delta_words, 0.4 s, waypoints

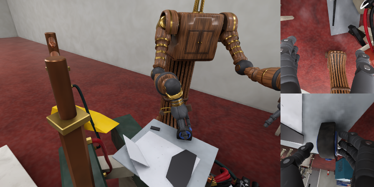R 236 508 568, 34 91 -24, 25 16 96, 57, tips 0 -41 145, 23 33 147, 0 33 147, -23 33 147. L 737 488 622, 0 100 0, -99 0 -14, 126, tips 0 76 145, 23 -74 147, 0 -74 147, -23 -74 147. Camera 553, 2 48 88, 100 -4 0

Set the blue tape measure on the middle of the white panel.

R right 0 tipaway 0 close 8t500507500i500498500m500498500r500498500 L right 0
